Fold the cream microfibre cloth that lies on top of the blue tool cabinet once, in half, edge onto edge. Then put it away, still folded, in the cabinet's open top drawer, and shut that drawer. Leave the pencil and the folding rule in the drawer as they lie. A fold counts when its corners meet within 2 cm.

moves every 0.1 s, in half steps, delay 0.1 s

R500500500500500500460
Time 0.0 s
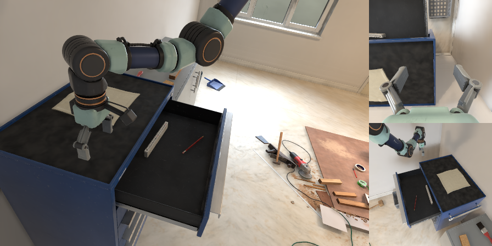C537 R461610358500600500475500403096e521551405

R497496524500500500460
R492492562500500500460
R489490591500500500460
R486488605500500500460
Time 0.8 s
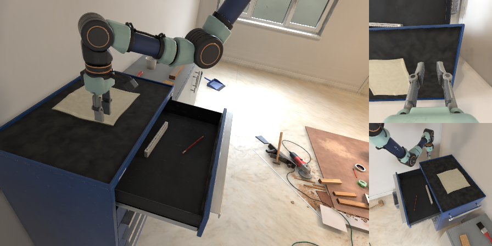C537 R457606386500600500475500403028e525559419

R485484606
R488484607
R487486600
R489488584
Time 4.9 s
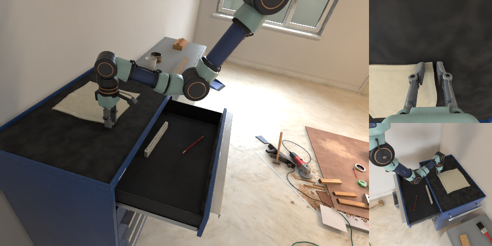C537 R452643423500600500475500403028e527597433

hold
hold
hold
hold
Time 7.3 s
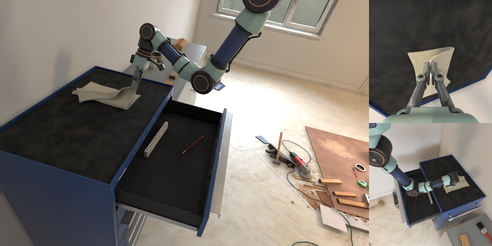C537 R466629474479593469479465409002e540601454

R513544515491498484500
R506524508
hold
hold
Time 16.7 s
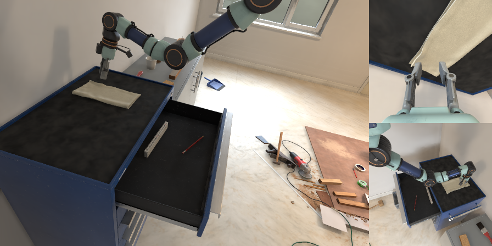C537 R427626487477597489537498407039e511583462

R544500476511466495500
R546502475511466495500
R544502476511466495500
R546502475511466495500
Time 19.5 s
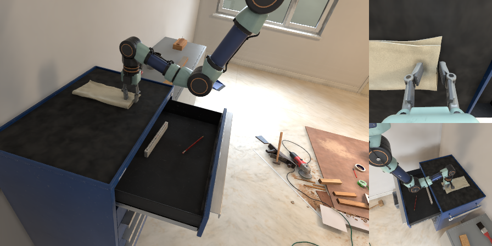C537 R462643469499600501598501478039e535600448

R505510497499500498508
R505510497498498497515
R505510497499498496490
R503506498500500497490
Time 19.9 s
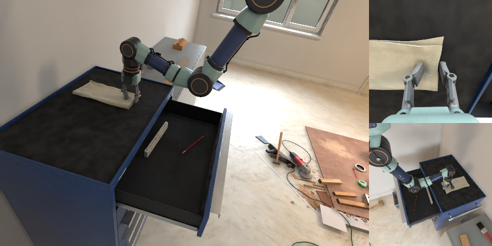C537 R462643469499600500598501479045e535600448

R503504498499500498488
R506506498499500498500
hold
R506506498500500497490
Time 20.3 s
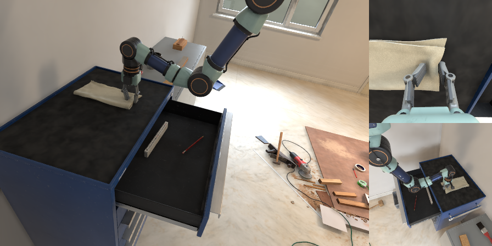C537 R462643469499600500598501479037e535600448

R506506498500500497490
R503506498499500498490
R503506498499500498490
R506508498499500498490
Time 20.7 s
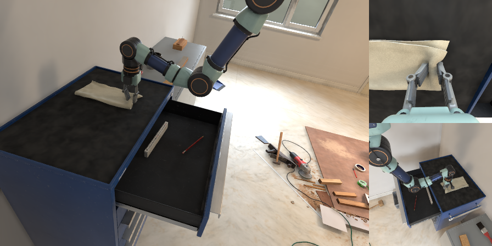C537 R462643469499600500598501479027e535600448

R506508498500500497490
R506510498500500497490
R506512498499500498491
R506512498499500498492
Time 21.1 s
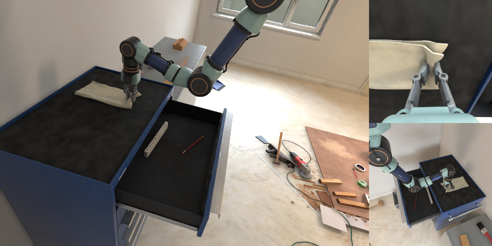C537 R462643469499600500598501479014e535600448

R505512497500500497494
hold
hold
hold
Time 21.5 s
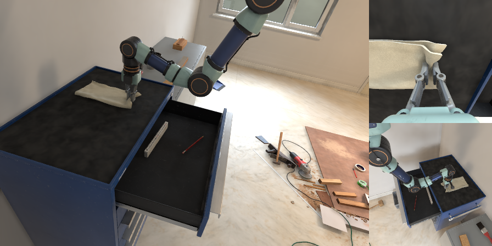C537 R463642469499600500598501478007e535600447

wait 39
R503510498
R503500498e500486500
R502484499e500470500
R502466499e500458500
R500452500e498456501
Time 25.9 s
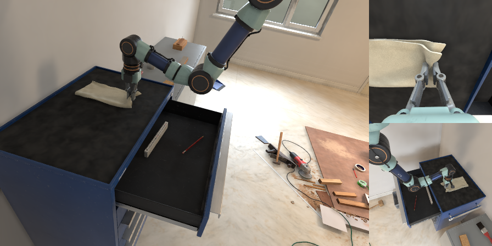C537 R463640469499600500598501479007e535597447

R500446500e498456501
R500454500e498458501
R500460500e500458500
R500458500e498458501
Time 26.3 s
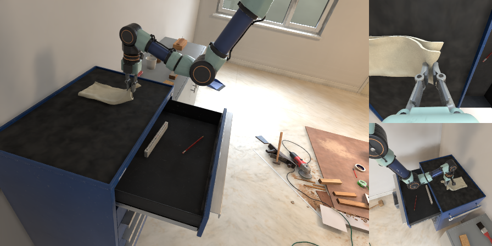C537 R463629469499600500598501479007e535588448

R500458500e498458501
R500460500e500458500
R500460500e500456500
R500460500e500458500
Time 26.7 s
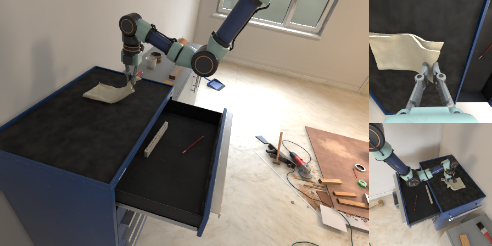C537 R463620469499600500598501479007e535579448

R500462500e500458500
R500470500e502458499
R500486500e502474499
hold
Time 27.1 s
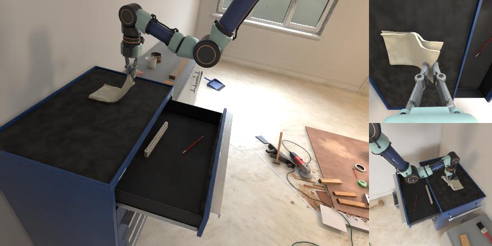C537 R463613469499600500598501479007e535570448

R502500499
hold
hold
hold
R506500498499502498500
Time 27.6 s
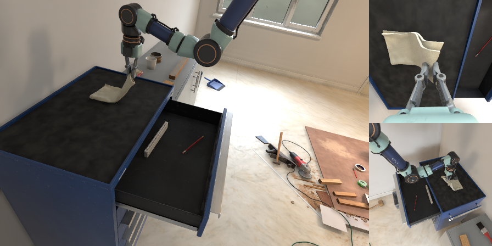C537 R463613469499600500598501479007e535569447

R531500485499510498500
R560498467499518498500
R578500454499524498500
R583498451499528498500
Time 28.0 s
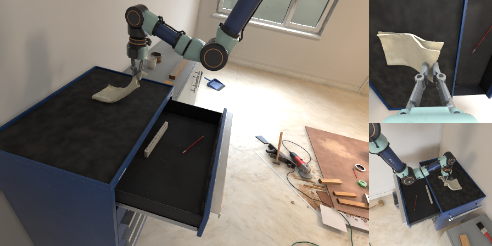C537 R472612464500600500595500470007e541571445

R583498448500530500500
R583500448499530498500
R582500446499530498500
R578498447499532498500
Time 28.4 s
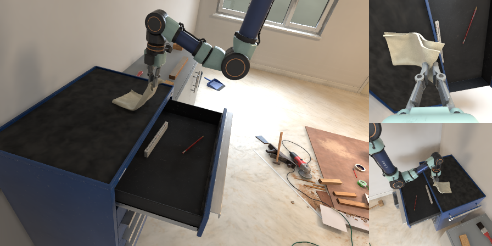C537 R487612455500600500588500452007e560574440

R572500449499534498500
R561502454499536498500
R547500459499536498500
R538500463499536498500
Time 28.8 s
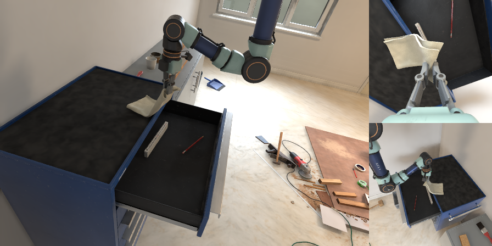C537 R504612443500600500571500430007e576574438

R533500464499536498500
R532498465499536498500
R528498468498534501500
R526500467498534501500
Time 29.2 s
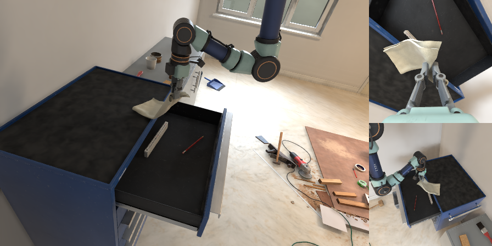C537 R511612436500600500550500414007e584572440

R522502469499534498500
R522502472499536498500
R520500473497536500500
R522500472498536501500
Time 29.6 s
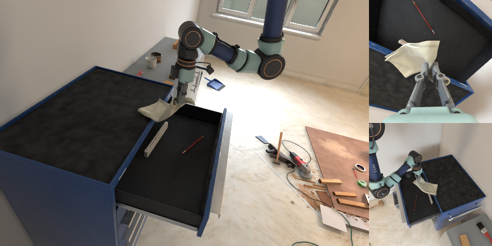C537 R516612429500600500526500404007e589571443

R520502473500534500500
R521502475499534498500
R520502476499534498500
R520502476499536498500
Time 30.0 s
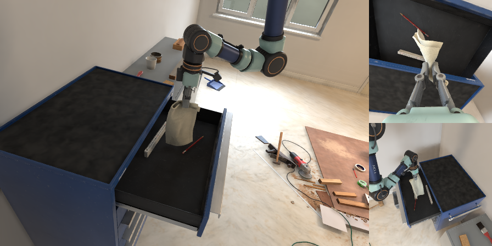C537 R521612424500600500501500400007e592570447

R518502477498534501500
R517502478498532501500
R512500486499522498500
hold
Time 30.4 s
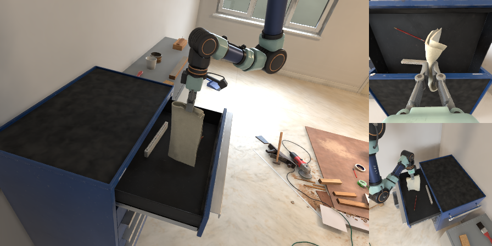C537 R525613419500600500477500403007e592569452

hold
hold
hold
hold
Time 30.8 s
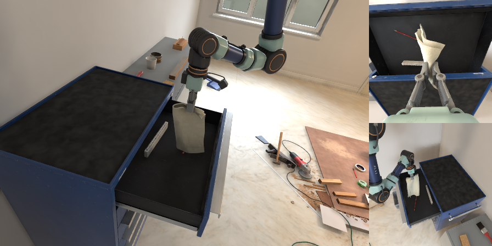C537 R525613419501600500475500403007e592569452

hold
hold
hold
hold
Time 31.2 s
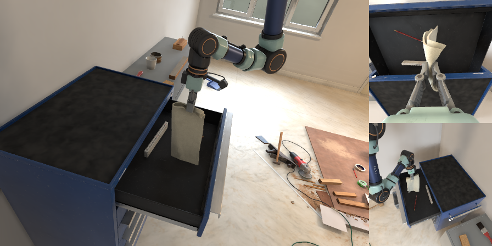C537 R525613419501600499475500403007e592569452

hold
hold
hold
hold
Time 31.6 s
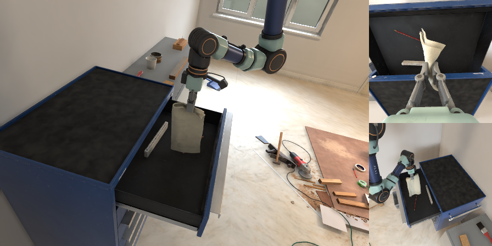C537 R525613419501600499475500403007e592569452

hold
hold
hold
hold
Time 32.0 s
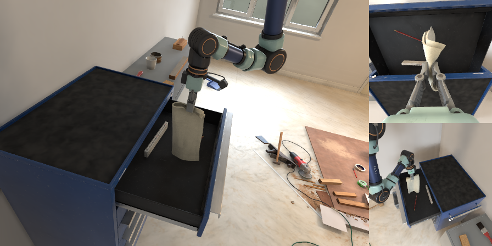C537 R525613419501600499475500403007e592569452

hold
hold
hold
hold
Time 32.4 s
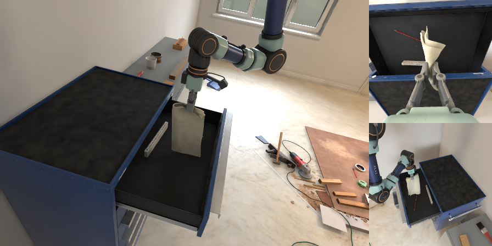C537 R525613419501600499475500403007e592569452

hold
hold
hold
hold
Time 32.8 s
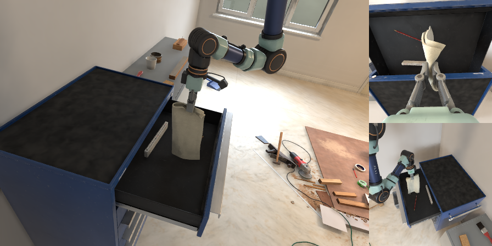C537 R525613419501600499475500403007e592569452

hold
hold
hold
hold
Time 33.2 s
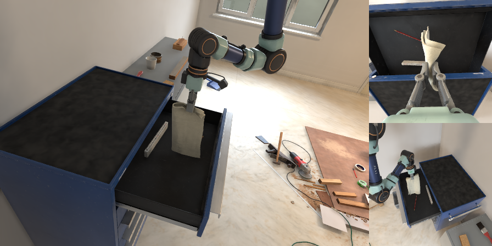C537 R525613419501600499475500403007e592569452

hold
hold
hold
hold
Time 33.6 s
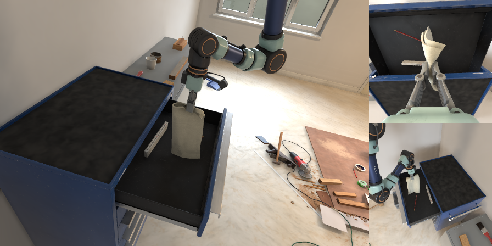C537 R525613419501600499475500403007e592569452

hold
hold
hold
hold
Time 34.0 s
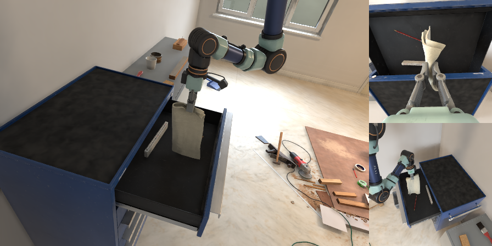C537 R525613419501600499475500403007e592569452

hold
R495534486
R491566470498500501500
R487574450
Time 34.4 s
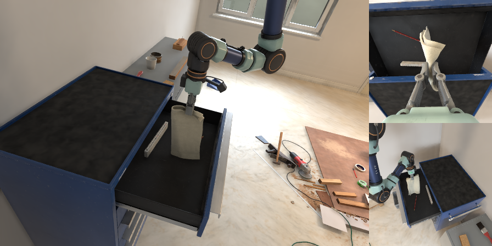C537 R524617417501600500475500403007e592569452

R483568438497500502500
R481564428494500502500
R483562428494502502500
R482560430494502502500
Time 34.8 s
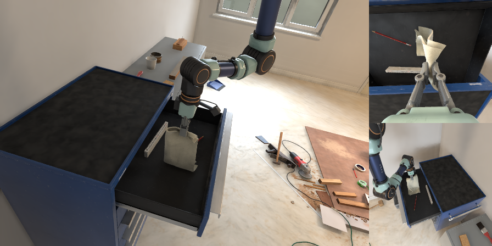C537 R521632403500600498476498403007e583572452

R482560430492500503500
R483562431491500501500
R483566431491500501500
R482566434491500501500
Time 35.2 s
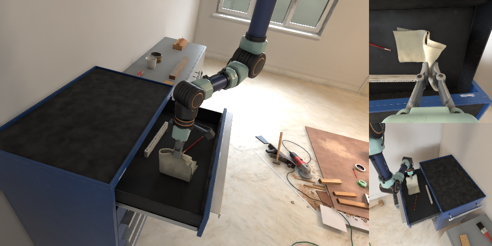C537 R517646389499600494475494403007e573574446

R484566433492500503500
R484564436492500503500
R484564436491500501500
R482566437491500501500
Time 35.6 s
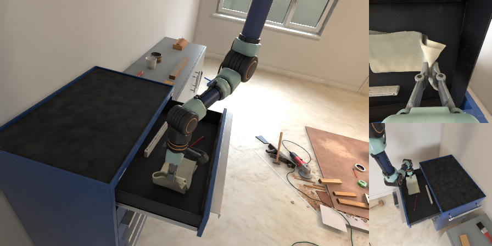C537 R514660375498599490476490404007e563574436

R483562438492500503500
R488546452
R492532469496500501500
R496516483
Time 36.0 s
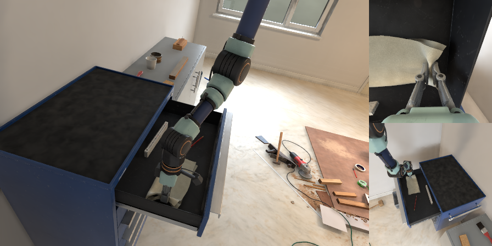C537 R511672363497599486476486404007e552572422

hold
hold
hold
hold
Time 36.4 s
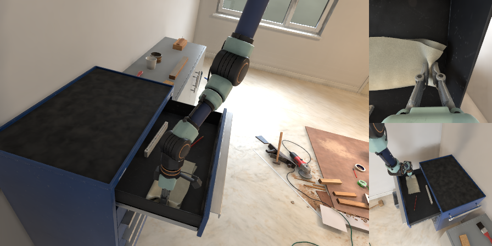C537 R511674362497599485476485404007e550571419

R500500500498500501521
hold
R500500500500500500500
hold
hold
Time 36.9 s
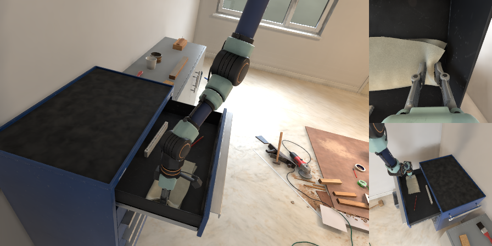C537 R511674362497599485476485404025e551571420

hold
hold
hold
R502462506504500499500
R505422511509500499500
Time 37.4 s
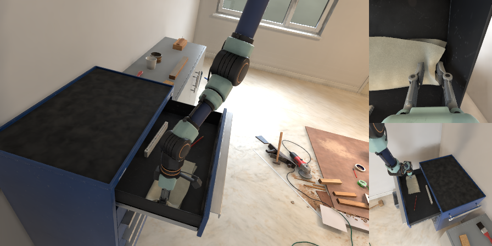C537 R511674362497599485476485404028e551571420

R515406514512500496500
R523400511514500495500
R535402512514500495500
R551410510514500495500
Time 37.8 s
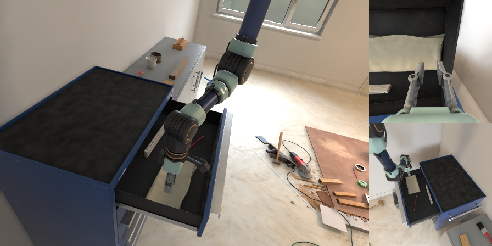C537 R514652365498600493475493403028e557573428

R574438504510500497500
R594464494508500497500
R609484491
R610490486
